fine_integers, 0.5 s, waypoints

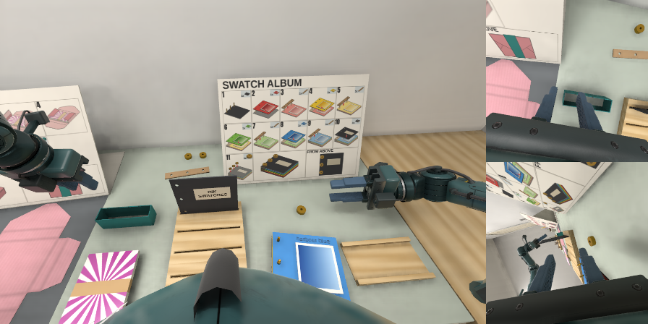R 395 -262 83, 18 95 -25, -5 -24 -97, 42. L 426 330 132, 31 0 -95, -4 -100 -2, 34. Base. Head -5 45. Camera 110 -7 491, 70 -6 -71, -8 -100 0
39507,-26166,8264,-18137,1746,-1286,4179,42636,32952,13223,-30906,732,-4922,3379,0,0,0,-848,7859

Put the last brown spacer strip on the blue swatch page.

39508,-26156,8224,-18092,1731,-1287,4178,46534,28100,11285,-29522,-6677,-4015,3379,-21,0,0,-838,7856
